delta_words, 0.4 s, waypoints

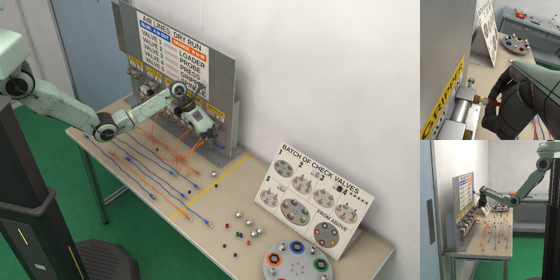R 0 1279 1347, 21 95 23, 57 7 -82, 0, tips 21 43 128, 25 68 130, 8 54 76, -13 52 68. Base. Camera 1464, 0 70 71, 100 0 0

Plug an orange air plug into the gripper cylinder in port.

R right 8 up 4 away 10 tipaway 1 open 1t504516493i504483489m500499501r500500500 B500500500
